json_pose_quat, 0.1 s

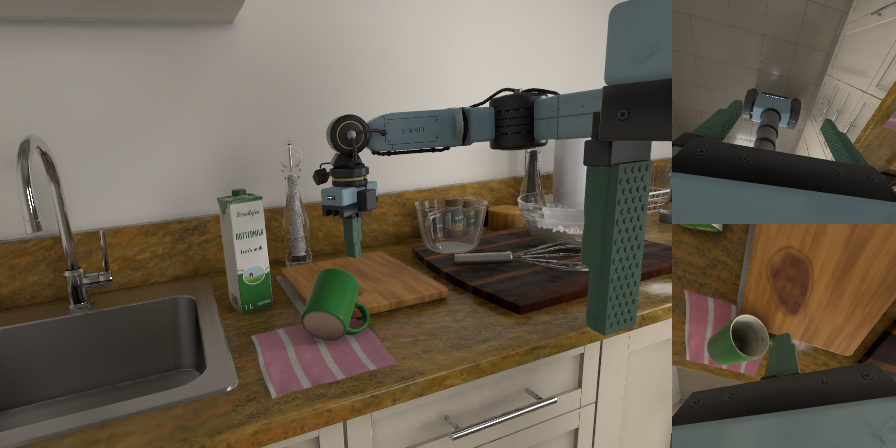R 356 -655 118, 0 1 -100, -85 -53 -1, 0. L 470 -18 258, 0 0 -100, 0 -100 0, 110. Camera 645 46 343, -34 -91 -22, -93 36 -6
{"right": {"position": [0.356, -0.655, 0.118], "rotation": [0.005, -0.875, 0.484, 0.001], "gripper": 0.000}, "left": {"position": [0.470, -0.018, 0.258], "rotation": [0.000, -1.000, 0.000, 0.000], "gripper": 0.110}}

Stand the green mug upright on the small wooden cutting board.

{"right": {"position": [0.359, -0.652, 0.125], "rotation": [0.026, -0.836, 0.548, 0.028], "gripper": 0.039}}
